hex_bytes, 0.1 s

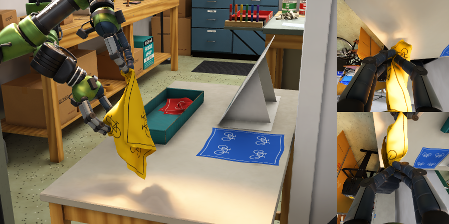R -113 284 1143, 35 93 -10, 17 4 98, 0, tips 0 -4 146, 12 7 148, -12 8 147. L -176 462 1181, 44 79 -43, 71 -1 70, 0, tips 0 9 147, 12 -3 148, -12 -3 148. Base. Camera 621, 0 34 94, 100 1 0

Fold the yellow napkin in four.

8347F781F7E2808813FF380080080080080080080080080083E83B7D386485789EFFF800800800800800800800800800800800800
